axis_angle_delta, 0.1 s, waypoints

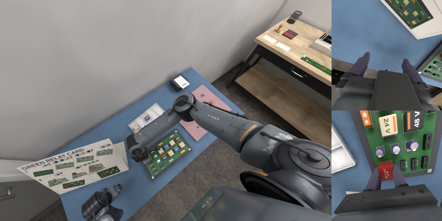R 340 18 902, 0 0 -100, -100 6 0, 34. L 275 250 960, 0 0 -100, 17 -99 0, 94. Base. Camera 209 -38 1738, 34 -27 -90, -61 -79 0

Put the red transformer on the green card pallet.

right position: 0.0 0.0 0.0; rotation: 0.42 0.48 0.77 0.6; gripper: 2.5
left position: 0.0 0.0 0.0; rotation: 0.89 -0.31 -0.33 0.2
base: 0.0 0.0 0.0
